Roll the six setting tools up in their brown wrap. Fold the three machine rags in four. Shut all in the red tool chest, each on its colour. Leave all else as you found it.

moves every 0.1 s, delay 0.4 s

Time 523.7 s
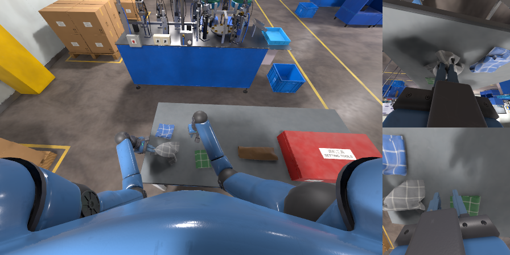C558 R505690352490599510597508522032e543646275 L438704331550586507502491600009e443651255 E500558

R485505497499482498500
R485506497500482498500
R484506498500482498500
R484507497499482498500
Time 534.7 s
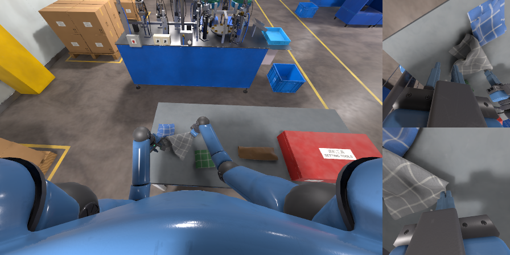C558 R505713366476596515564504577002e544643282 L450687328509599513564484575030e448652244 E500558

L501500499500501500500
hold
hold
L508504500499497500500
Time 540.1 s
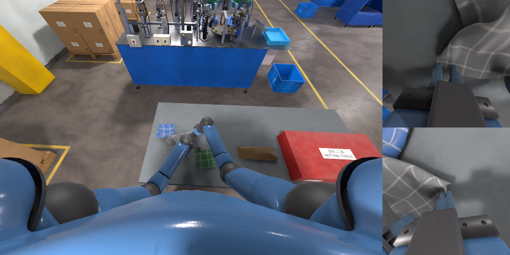C558 R509713367473595517570506572002e546644281 L494719329500600501535499594022e456651259 E500558

L499503500499500500497
L500502500500500500506
hold
hold
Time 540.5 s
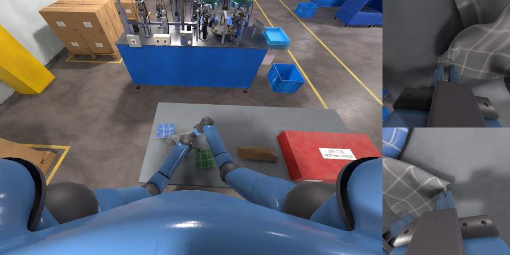C558 R509713367473595517570506572002e546644281 L494719329500600501535499594017e456651259 E500558

L499503499500500500496
hold
hold
R500500500 L499502499
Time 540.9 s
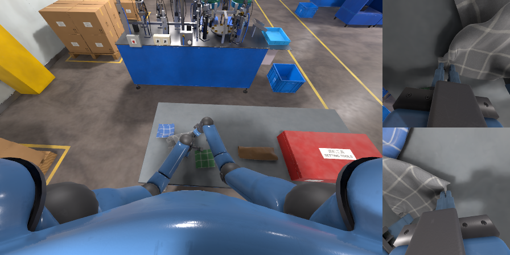C558 R509713367473595517570507572002e546644281 L494719329501600500534499594015e456651259 E500558

hold
L499503499
L499503499500500501497
hold
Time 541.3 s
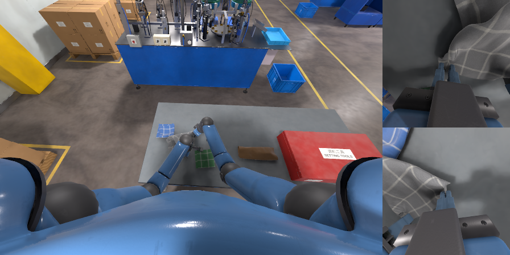C558 R509713367473595517570506572002e546644281 L494719329501600501534499594011e456651259 E500558

hold
hold
L499503499499500500497
hold
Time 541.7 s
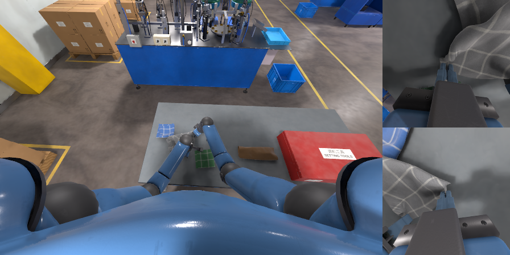C558 R509713367473595517570506572002e546644281 L494719329500600501534499594006e456651259 E500558

hold
hold
hold
L499502499
hold
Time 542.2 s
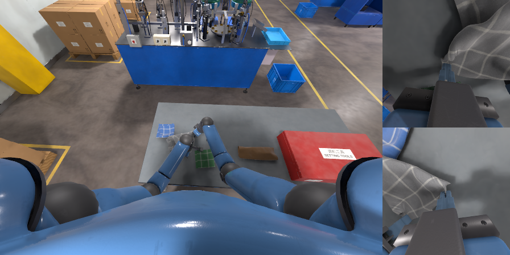C558 R509713367473595517570507572002e546644281 L494719329500600500534500594000e456650259 E500558

L499503499
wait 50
L499503500500500500511
hold
L499502500
hold
hold
hold
L499503499500500500512
L500502500
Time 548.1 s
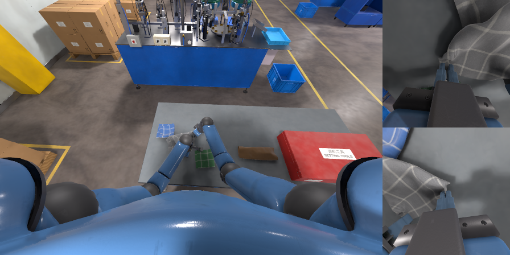C558 R509713367473595517570506572002e546644281 L494719329500600501534499594011e456651259 E500558

hold
hold
hold
hold
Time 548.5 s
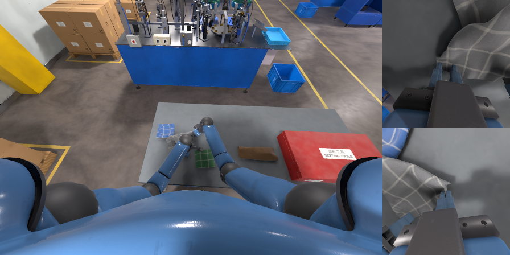C558 R509713367473595517570506572002e546644281 L494719329500600501534499594023e456651259 E500558

hold
L499501500
hold
hold
L500502499
hold
L500501499
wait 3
L500502499
hold
hold
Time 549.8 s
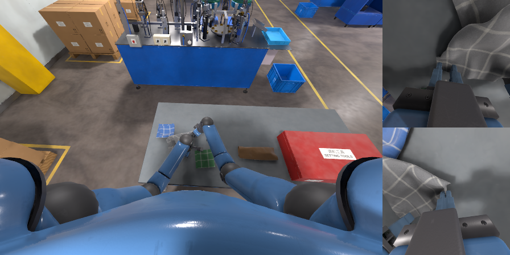C558 R509713367473595517570506572002e546645281 L494719329500600501534499594023e456651259 E500558

L500501500
hold
hold
hold
hold
L500502499
hold
hold
L500501499
hold
hold
hold
hold
L499502500
hold
L500501499
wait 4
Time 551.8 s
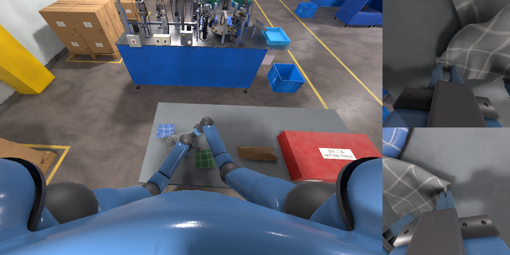C558 R509713367473595517570506572002e546644281 L494719329500600501534499594023e456650260 E500558

hold
L499502500
hold
hold
L500501500
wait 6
L500502500500500500509
hold
L500501500
hold
L500502500500500500505
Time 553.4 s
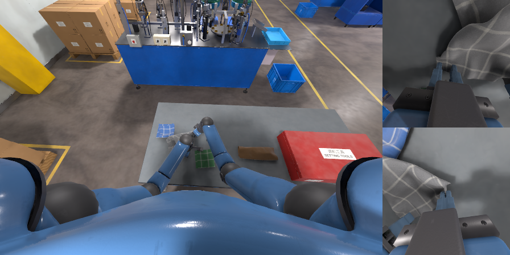C558 R509713367473595517570507572002e546644281 L494719329500600500534499594023e456650260 E500558

hold
hold
hold
hold
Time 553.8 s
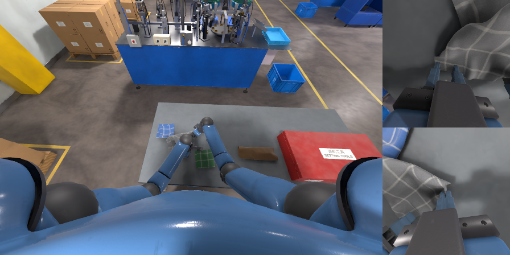C558 R509713366473595517570507572002e546644281 L494719329500600501534499594037e456650260 E500558

hold
L499502500500500500495
hold
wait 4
L499503499500500500496
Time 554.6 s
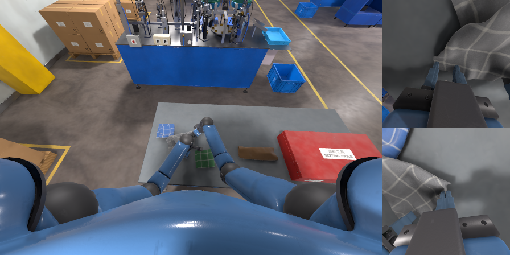C558 R509713367473595517570507572002e546644281 L494719330500600501534499594037e456650260 E500558

hold
L499502499
hold
hold
L499503499
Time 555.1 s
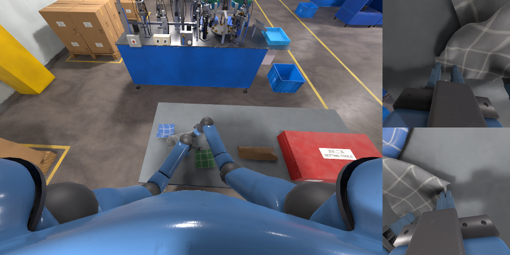C558 R509713367473595517570506572002e546644281 L494719330500600501534499594028e456650260 E500558

hold
hold
L499502499
hold
hold
L499503499
hold
L499502499
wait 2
L499503499
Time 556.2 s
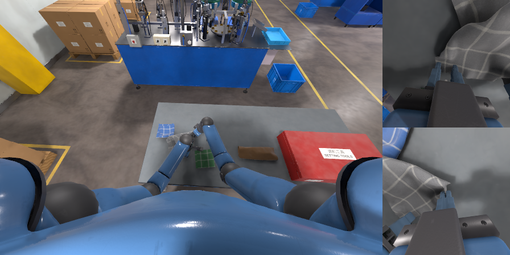C558 R509713367473595517570507572002e546644281 L494719330500600501534499594028e456650260 E500558

hold
hold
L499502499
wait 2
L499503499
hold
L499502499
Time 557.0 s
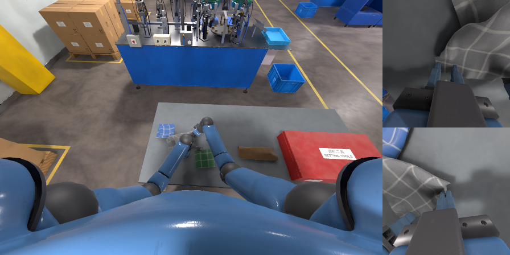C558 R509713367473595517570506572002e546644281 L494719330500600501534499594028e456650260 E500558

hold
hold
L499503499
hold
hold
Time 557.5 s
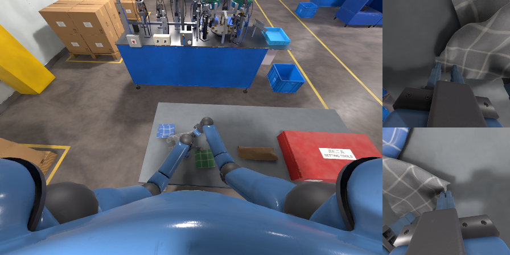C558 R509713367473595517570506572002e546644281 L494719330500600501534499594028e456650260 E500558

L499502499
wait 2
L499503499
hold
L499502499
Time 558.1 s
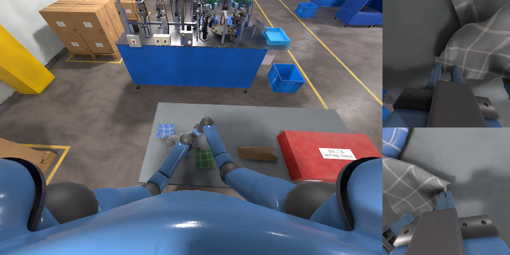C558 R509713367473595517570506572002e546644281 L494719330500600501534499594028e456650260 E500558

hold
hold
L499503499
hold
hold
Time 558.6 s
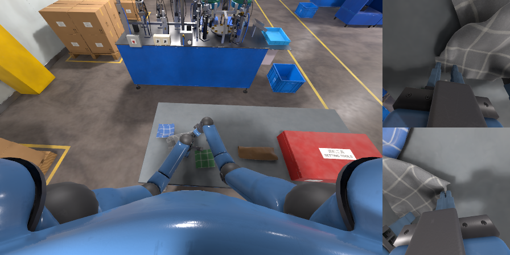C558 R509713367473595517570506572002e546644281 L494719330500600501534499594028e456650260 E500558

L499502499
hold
hold
L499503499
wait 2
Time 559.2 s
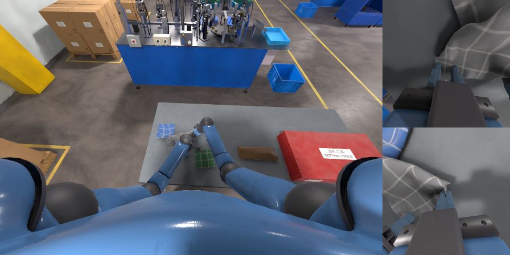C558 R509713367473595517570506572002e546644281 L494719330500600501534499594028e456650260 E500558

L499502499
hold
hold
L499503499499500500495
hold
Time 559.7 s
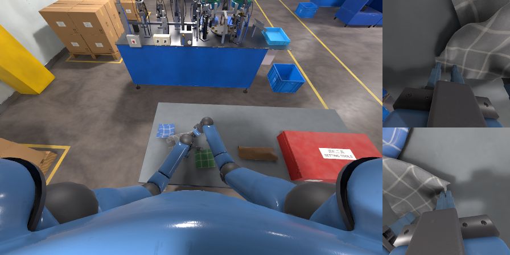C558 R509713367473595517570506572002e546644281 L494719330500600501534499594028e456650260 E500558

L499502499
hold
hold
L499503499
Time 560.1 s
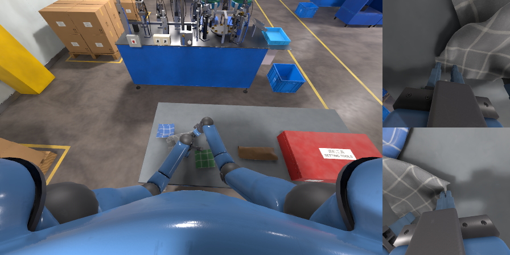C558 R509713367473595517570507572002e546644281 L494719330500600500534500594028e456650260 E500558

L499503499500500500495
hold
L499502499
hold
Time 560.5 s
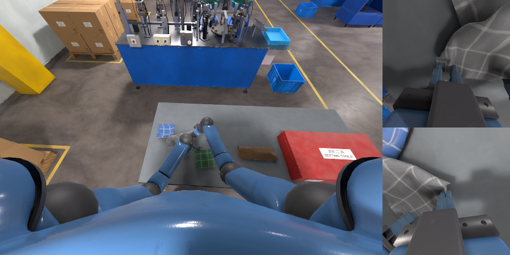C558 R509713367473595517570507572002e546644281 L494719330501600500534500594023e456650260 E500558

L499503499500500501496
hold
hold
L498502499
hold
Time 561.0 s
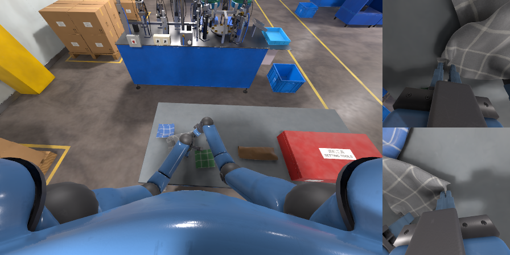C558 R509713367473595517570507572002e546644281 L494719330501600500534499594018e456650260 E500558

L499503499
hold
hold
L499502499
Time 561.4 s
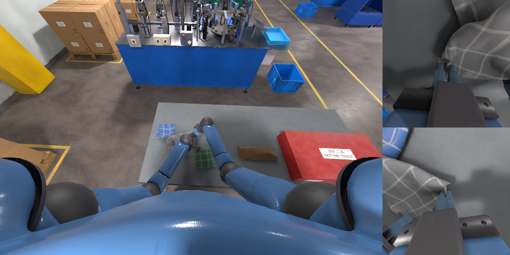C558 R509713367473595517570507572002e546644281 L494719330500600501534499594014e456650260 E500558

hold
hold
L499503499
hold
hold
L499502499
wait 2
L499503499
hold
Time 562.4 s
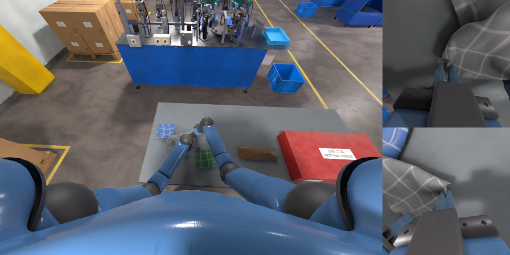C558 R509713367473595517570506572002e546644281 L494719330500600501534499594014e456650260 E500558

L499502499
hold
hold
L499503499
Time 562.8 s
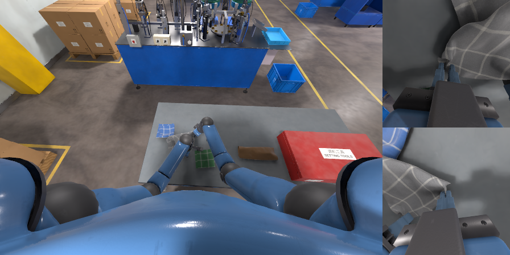C558 R509713367473595517570507572002e546644281 L494719330500600501534499594014e456650260 E500558

hold
hold
L499502499
hold
hold
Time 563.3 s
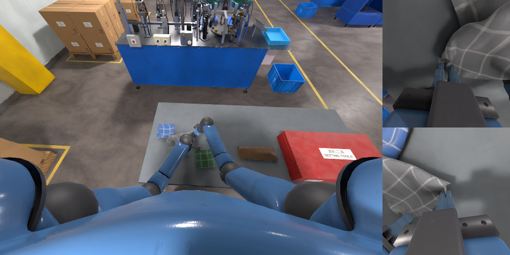C558 R509713367473595517570507572002e546644281 L494719330500600501534499594014e456650260 E500558

L499503499
hold
hold
L499502499
hold
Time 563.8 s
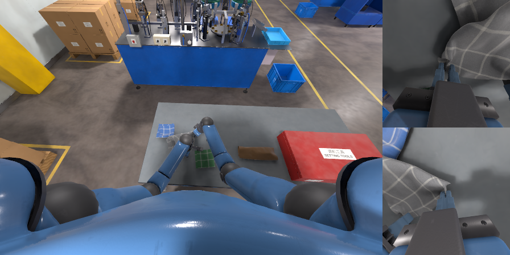C558 R509713366473595517570507572002e546644281 L494719330500600501534499594014e456650260 E500558

hold
L499503499
hold
L499502499
hold
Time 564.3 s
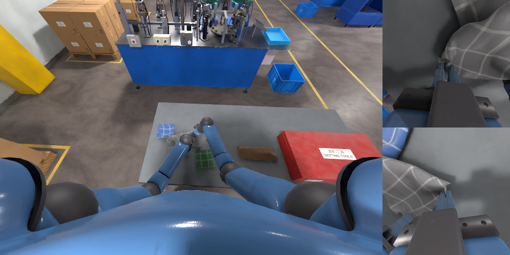C558 R509713366473595517570507572002e546644281 L494719330500600501534499594014e456650260 E500558

hold
L499503499
hold
hold
L499502499
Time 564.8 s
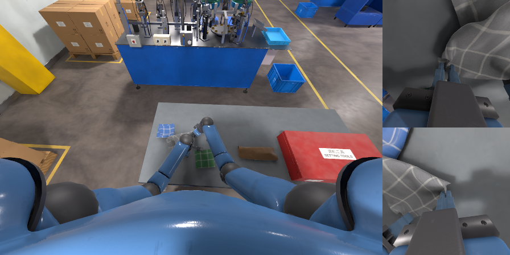C558 R509713367473595517570507572002e546644281 L494719330500600501534499594014e456650260 E500558

hold
hold
L499503499
hold
hold
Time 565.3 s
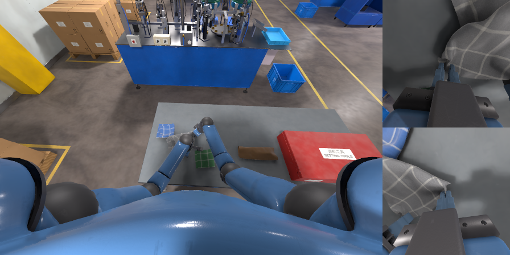C558 R509713367473595517570506572002e546644281 L494719330500600501534499594014e456650260 E500558

L499502499
hold
L499503499499500500496
hold
L499502499500500500496
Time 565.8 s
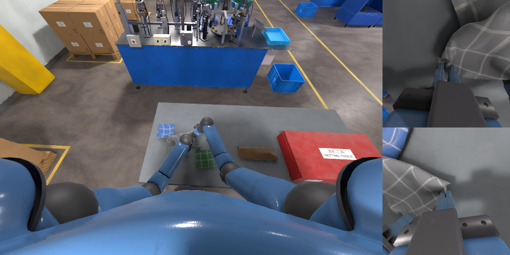C558 R509713367473595517570506572002e546644281 L494719330500600501534499594014e456650260 E500558

L499502499500500500506
hold
L499503499499500500490
L499503499499500500497
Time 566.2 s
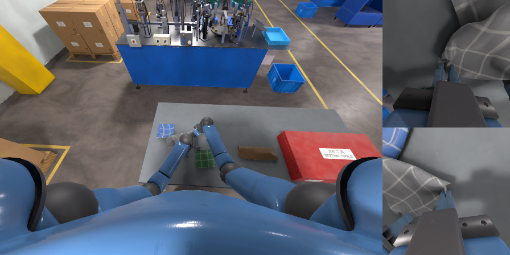C558 R509713367473595517570507572002e546644281 L494719330500600500534500594013e456650260 E500558

L499503498500500500505
L498503498500500500497
hold
L498502499499500500497
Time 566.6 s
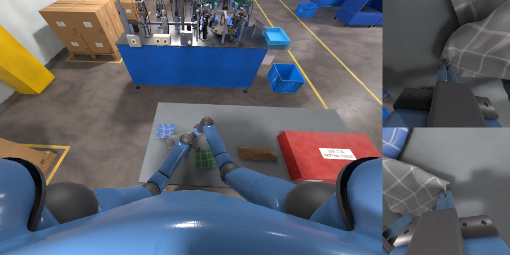C558 R509713366473595517570507572002e546644281 L494719330500600501534499594002e456650260 E500558

hold
hold
L499503498
hold
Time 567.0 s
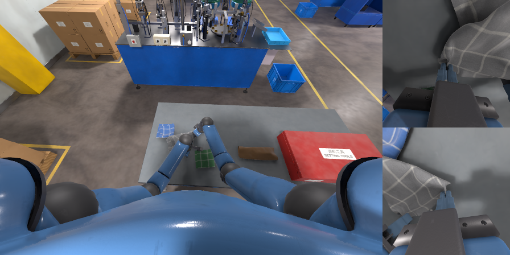C558 R509713366473595517570507572002e546644281 L494719330500600501534499594005e456650260 E500558

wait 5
R500497501499498498500 L499499498500501500500
R500495501497494495500 L499495498501502500500
R500491501496491493500 L499491499503502500500
R500488501496490491500 L499487500503503500500
